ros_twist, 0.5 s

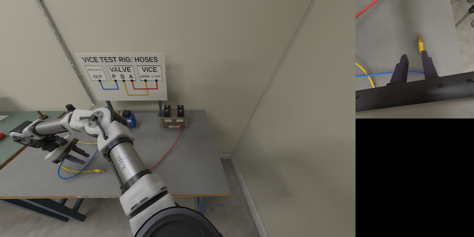R 570 455 101, 1 -50 -87, -100 -2 -1, 28. Base. Head 0 40. Camera 255 0 622, 76 0 -64, 0 -100 0

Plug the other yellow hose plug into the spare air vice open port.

twist: {linear: {x: -0.019, y: 0.004, z: -0.045}, angular: {x: 0.00, y: 0.01, z: -0.10}}
gripper: {position: 0.028}
cmd_vel: {linear: {x: 0.000, y: 0.000}, angular: {z: 0.000}}
head: {pan: 0.00, tilt: 0.00}
